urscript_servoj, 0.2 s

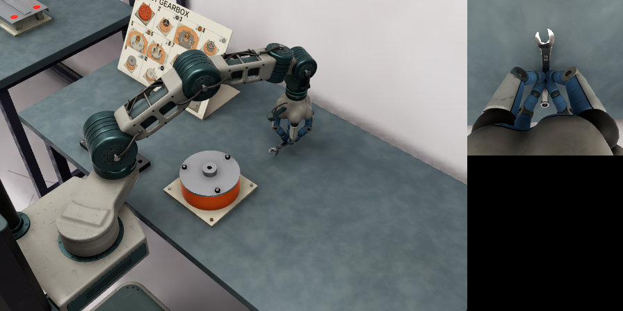R joints -26 50 54 53 2 74 -66, 679 -140 920, -1 0 -100, 76 65 -1, 7, tips 0 -13 157, 14 0 158, 0 13 158, -12 0 158. Torso joints 591. Base. Camera -242 -740 1966, 52 46 -72, 67 -74 0
servoj([-0.4492, 0.8650, 0.9353, 0.9258, 0.0281, 1.2901, -1.1475])
rq_move(244)
set_thumb([0.000, -0.013, 0.157])
set_index([0.014, 0.000, 0.158])
set_middle([0.000, 0.013, 0.158])
set_ring([-0.012, 0.000, 0.158])
set_torso([0.591])
set_base([0.000, 0.000, 0.0000])

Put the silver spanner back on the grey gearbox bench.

servoj([-0.3918, 0.7731, 1.0038, 0.8486, 0.0142, 1.2872, -1.1782])
rq_move(255)
set_thumb([0.000, 0.009, 0.144])
set_index([-0.020, 0.000, 0.134])
set_middle([0.000, -0.018, 0.136])
set_ring([0.020, 0.000, 0.135])
set_base([0.000, 0.000, -0.0002])
